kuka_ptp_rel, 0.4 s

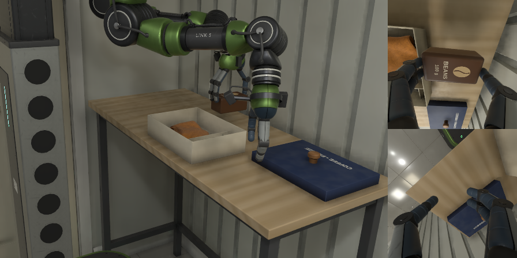R joints 60 -4 101 -24 -84 -118, 248 -543 133, 12 19 -97, 53 82 23, 55, tips 0 -36 146, 12 35 146, -12 36 146. L joints -46 15 72 -31 -60 -126, 484 -123 114, 0 -1 -100, 100 -2 0, 102, tips 0 59 146, 12 -60 147, -12 -60 147. Torso joints 842. Base. Camera -376 -1239 497, 51 79 -34, 85 -53 3

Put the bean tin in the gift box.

R: PTP_REL {A1 5.96, A2 2.90, A3 -2.83, A4 2.87, A5 2.15, A6 -7.73}
R: GRIP(54.6)
L: PTP_REL {A1 -4.14, A2 -0.36, A3 2.95, A4 -1.03, A5 -4.37, A6 2.42}
L: GRIP(87.2)
